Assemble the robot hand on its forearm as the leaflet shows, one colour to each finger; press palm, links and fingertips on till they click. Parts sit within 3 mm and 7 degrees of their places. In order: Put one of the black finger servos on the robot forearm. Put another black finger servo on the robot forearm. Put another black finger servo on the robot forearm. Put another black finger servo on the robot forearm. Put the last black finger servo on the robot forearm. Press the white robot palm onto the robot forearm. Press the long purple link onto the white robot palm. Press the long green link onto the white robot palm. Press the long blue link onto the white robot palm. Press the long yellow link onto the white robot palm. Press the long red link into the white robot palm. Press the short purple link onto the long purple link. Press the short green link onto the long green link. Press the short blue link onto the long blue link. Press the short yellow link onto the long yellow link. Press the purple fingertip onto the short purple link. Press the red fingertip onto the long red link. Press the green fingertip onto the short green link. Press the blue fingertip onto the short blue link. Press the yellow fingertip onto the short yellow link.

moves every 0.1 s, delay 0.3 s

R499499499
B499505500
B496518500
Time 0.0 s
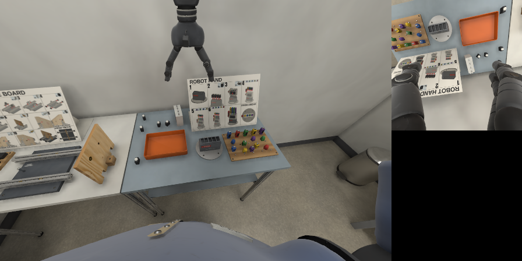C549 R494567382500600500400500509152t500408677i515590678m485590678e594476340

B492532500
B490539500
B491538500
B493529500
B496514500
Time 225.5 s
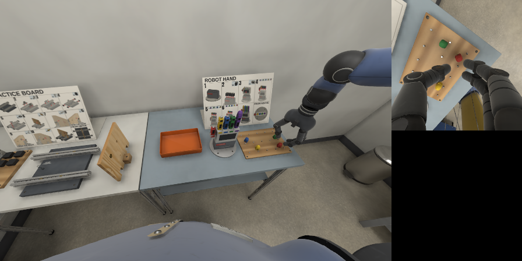C549 R612635353501600503563502422025t500475677i515523678m485523678e684516278

hold
R499499499
R499504499501499499500
R499510499
R499513499
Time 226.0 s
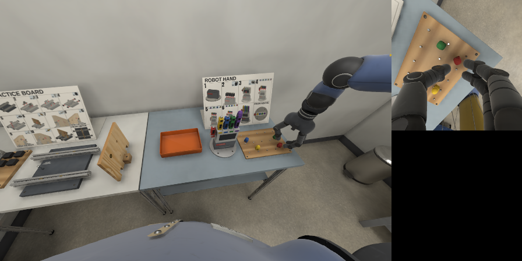C549 R613638352501600504564502423025t500475677i515523678m485523678e685518277

R499514499500499500500e503515502
R500512499e504517500
R500509498e504516499
R499505499e503511499
R499503499
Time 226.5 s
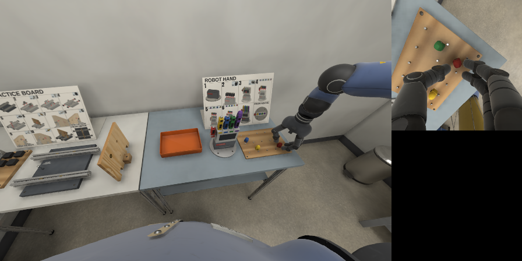C549 R613644352502600504565502424025t500475677i515523678m485523678e685521279

hold
R499500499
Rt500505500i500497501m500496500
Rm500495500
Rt500505500i500496501m500495500
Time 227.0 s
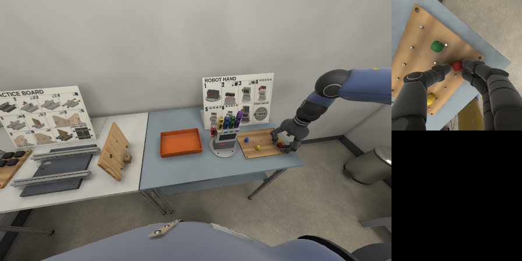C549 R614647352502600504566502424024t500475677i515522677m485523678e686525280

Rt500505500i500496500m500495500
Rt500505500i500495500m500495500
Rt500500499i500500499m500495500
Rm500495500
Rm500495500
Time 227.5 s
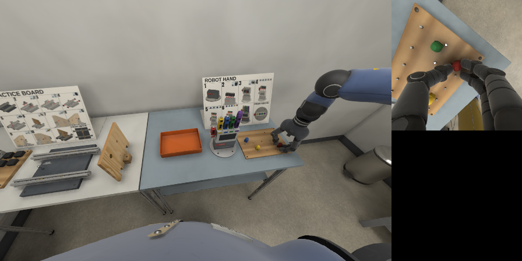C549 R614647352502600504565502424013t500481677i515517678m485516678e686525280

Rm500495500
Ri500501500m500498499
Rt500503499i500498500m500498499
Rt500507498i500495499m500496498
Rt500509497i500493498m500495498
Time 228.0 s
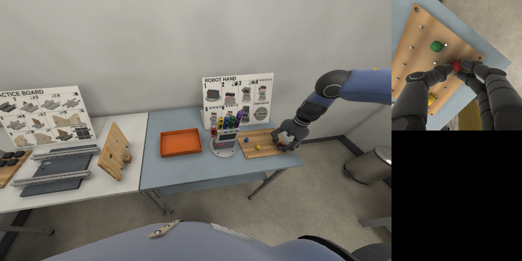C549 R614648352502600504565502424011t500480676i515518677m485509678e686525280

R499497499
R499490499i500492497m500496498
R498482500t500506498i500491497
R494470500500502499500
R489460500500504499500e496483499
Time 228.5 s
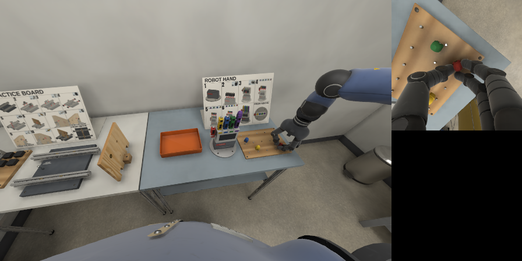C549 R614647352502600504565502424005t500484675i515518678m485505676e686525279

R481455501500507500500e492477503
R476453501499509500500e489476509
R473454502499510499500e486474514
R471456502499511500500e484472514
R468457502499511500500e483471514
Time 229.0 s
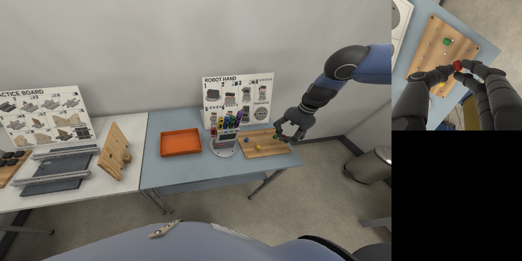C549 R608628353502600505559502419004t500484675i515518678m485503675e684517279

R466457501499510500500e481471515
R464459501499510500500e476463513
R462461501499510500500e467447508
R461463501499510500500e464446506
R459464501500511500500e468460508
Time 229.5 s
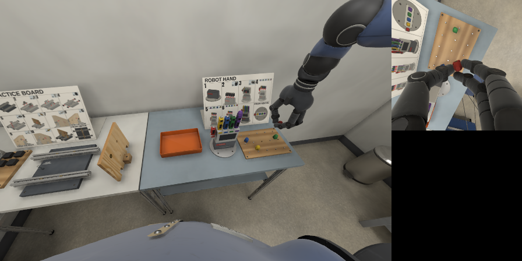C549 R591604354504600504542502409004t500484675i515518678m485503675e674501287

R457468501500511500500e471472513
R456472500499511501500e472478516
R453476500499512501500e470480519
R451480500499513501500e468483521
R449487499499513500500e467487524
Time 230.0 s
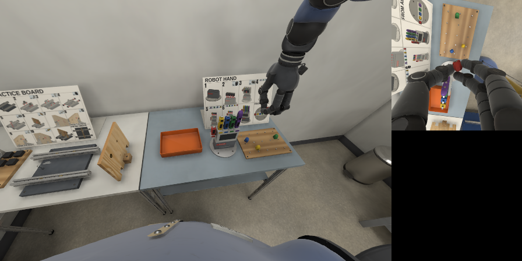C549 R570585354505600503522502403004t500484675i515518678m485503675e655475293

R447493499500514500500e466491527
R448502499500515501500e466496530
R449510498499516501500e467500532
R453519498499516501500e469508534
R458527498500516501500e472514535
